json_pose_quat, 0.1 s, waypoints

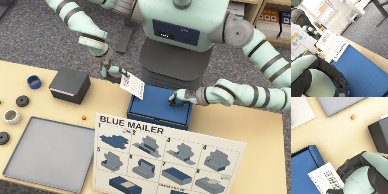R 424 -112 939, -29 76 -59, 22 -54 -81, 21, tips 13 23 104, 17 58 106, 4 56 105. L 417 89 862, 3 -26 -97, -9 96 -26, 5, tips 13 -32 103, 18 -49 106, 3 -49 105. Base. Camera 954 142 1717, -52 -17 -84, -33 94 2
{"right": {"position": [0.424, -0.112, 0.939], "rotation": [0.447, -0.875, -0.167, 0.080], "gripper": 0.021, "thumb": [0.013, 0.023, 0.104], "index": [0.017, 0.058, 0.106], "middle": [0.004, 0.056, 0.105]}, "left": {"position": [0.417, 0.089, 0.862], "rotation": [0.009, -0.047, 0.990, -0.131], "gripper": 0.005, "thumb": [0.013, -0.032, 0.103], "index": [0.018, -0.049, 0.106], "middle": [0.003, -0.049, 0.105]}, "base": [0.000, 0.000, 0.000]}

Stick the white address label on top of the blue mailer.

{"right": {"position": [0.424, -0.171, 0.969], "rotation": [0.372, -0.872, -0.296, 0.121], "gripper": 0.020, "index": [0.018, 0.056, 0.106], "middle": [0.004, 0.057, 0.105]}, "left": {"position": [0.418, 0.091, 0.859], "rotation": [0.008, -0.047, 0.990, -0.130], "gripper": 0.024, "thumb": [0.013, -0.013, 0.106], "middle": [0.004, -0.049, 0.106]}}
